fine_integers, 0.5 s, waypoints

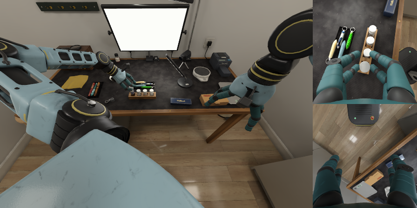R 411 16 276, 0 0 -100, 0 100 0, 112, tips 19 -66 131, 19 66 131, -19 66 131, -19 -66 131. L 365 514 109, 47 -30 -83, -54 -84 0, 19, tips 19 18 131, 19 -17 131, -19 -19 131, -19 19 131. Camera 107 55 558, 45 43 -79, 69 -72 0
41125,1627,27589,14,-31402,29,11170,1860,-6583,13116,1857,6568,13122,-1857,6568,13122,-1857,-6567,13122,36547,51401,10883,27399,-8069,8390,1897,1859,1776,13128,1857,-1741,13090,-1857,-1927,13133,-1857,1910,13125

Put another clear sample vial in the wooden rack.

41102,1592,27557,12,-31406,18,11170,1860,-6583,13116,1857,6567,13123,-1857,6567,13123,-1857,-6567,13122,36478,51392,7663,27377,-8072,8423,1906,1859,1795,13134,1857,-1774,13099,-1857,-1020,12844,-1857,1109,12925
